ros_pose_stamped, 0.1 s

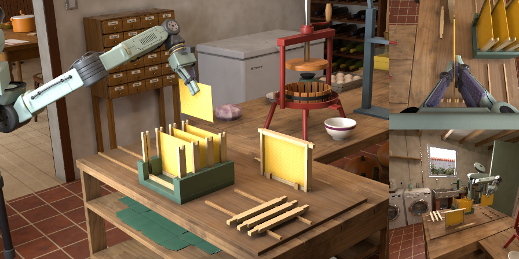R 889 -45 1079, 30 -49 -82, -87 -49 -2, 1. Base. Camera 578 -2023 1583, 14 94 -31, 99 -16 -5
pose: {position: {x: 0.8885, y: -0.0451, z: 1.0787}, orientation: {x: 0.821, y: -0.485, z: 0.266, w: 0.144}}
gripper: {position: 0.0011}
base: {forward: 0.0000, left: 0.0000, turn_left: 0.000}

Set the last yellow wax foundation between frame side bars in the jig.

pose: {position: {x: 0.8780, y: -0.1002, z: 1.1047}, orientation: {x: 0.822, y: -0.483, z: 0.263, w: 0.149}}
gripper: {position: 0.0000}
